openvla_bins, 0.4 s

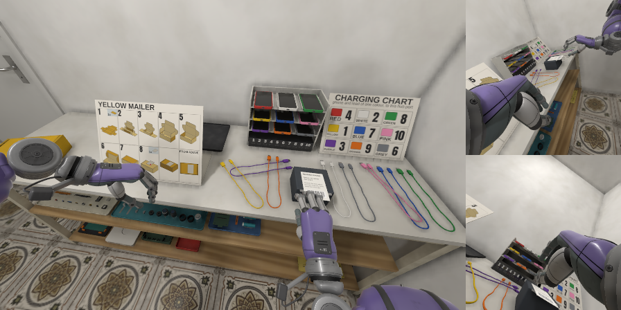R 176 134 469, 8 -24 97, 4 -97 -24, 28, tips 15 26 125, 21 68 125, 4 69 125, -12 67 122. L -230 120 463, 25 81 54, -81 48 -34, 15, tips 15 -32 124, 21 -61 126, 4 -62 125, -13 -62 122. Base. Camera 1312, 0 -75 -66

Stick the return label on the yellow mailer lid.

182 147 164 127 136 136 82 128 128 128 128 128 128 128 128 128 128 128 128 128 128 128 128 128 128 41 128 128 128 128 128 128 128 128 128 128 128 128 128 128 128
